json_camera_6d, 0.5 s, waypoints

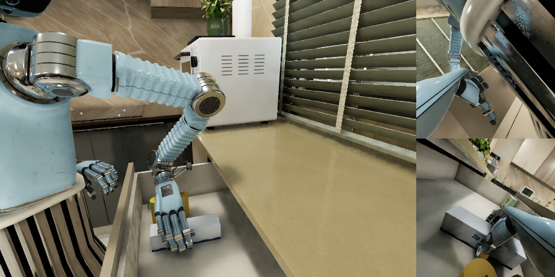R -71 280 623, 22 93 28, 23 23 -95, 91, tips 16 31 127, 25 138 127, 6 137 127, -12 137 122, -28 138 106. L -359 180 701, 45 89 8, -78 35 52, 81, tips 16 -40 127, 25 -138 127, 6 -138 127, -11 -139 122, -28 -141 106. Camera 482, -4 -95 -31
{"right": {"position": [-0.071, 0.280, 0.623], "rotation": [0.949, -0.272, 0.161, 0.227, 0.230, -0.946], "gripper": 0.091, "thumb": [0.016, 0.031, 0.127], "index": [0.025, 0.138, 0.127], "middle": [0.006, 0.137, 0.127], "ring": [-0.012, 0.137, 0.122], "little": [-0.028, 0.138, 0.106]}, "left": {"position": [-0.359, 0.180, 0.701], "rotation": [-0.439, 0.296, -0.848, -0.775, 0.352, 0.524], "gripper": 0.081, "thumb": [0.016, -0.040, 0.127], "index": [0.025, -0.138, 0.127], "middle": [0.006, -0.138, 0.127], "ring": [-0.011, -0.139, 0.122], "little": [-0.028, -0.141, 0.106]}}

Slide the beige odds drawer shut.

{"right": {"position": [-0.073, 0.217, 0.602], "rotation": [0.949, -0.272, 0.161, 0.227, 0.231, -0.946], "gripper": 0.081, "thumb": [0.016, 0.040, 0.127], "index": [0.025, 0.138, 0.127], "middle": [0.006, 0.138, 0.127], "ring": [-0.011, 0.139, 0.123], "little": [-0.028, 0.140, 0.107]}, "left": {"position": [-0.359, 0.180, 0.701], "rotation": [-0.439, 0.296, -0.848, -0.775, 0.352, 0.525], "gripper": 0.080, "thumb": [0.016, -0.040, 0.127], "index": [0.025, -0.138, 0.127], "middle": [0.006, -0.137, 0.127], "ring": [-0.011, -0.139, 0.122], "little": [-0.028, -0.141, 0.106]}}
